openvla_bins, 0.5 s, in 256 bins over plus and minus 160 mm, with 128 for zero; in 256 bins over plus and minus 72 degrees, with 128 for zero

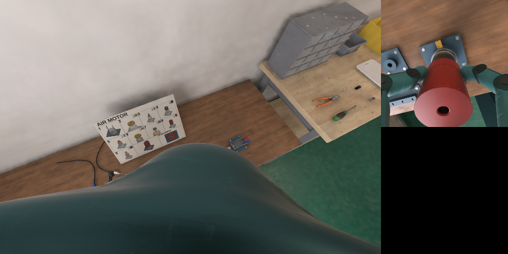R -336 338 764, -1 46 89, 92 36 -17, 51, tips 0 -34 152, 28 16 152, -30 17 152. Base. Camera 955, 0 -44 -90

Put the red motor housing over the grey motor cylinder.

128 133 137 128 128 128 62 128 128 128 128 128 128 128 128 128 128 128 128
